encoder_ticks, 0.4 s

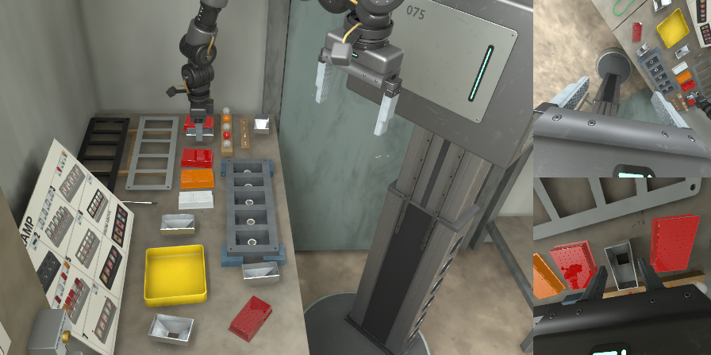R joints -2 83 -75 79 -12 4 128, 123 -689 47, 0 -1 -100, -66 -75 0, 55. L joints 137 -4 -97 118 -55 36 -139, 314 -40 541, 0 0 -100, 0 -100 0, 110. Torso joints 945. Base. Camera 890 315 967, -55 -51 -66, -71 70 6
2020,2997,1195,2949,1907,2088,3510,55,3611,1999,943,3393,1425,2452,467,110,945,0,0,2048

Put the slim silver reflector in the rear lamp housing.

2021,2996,1196,2948,1905,2089,3509,31,3611,1998,943,3392,1425,2452,467,110,945,0,0,2048
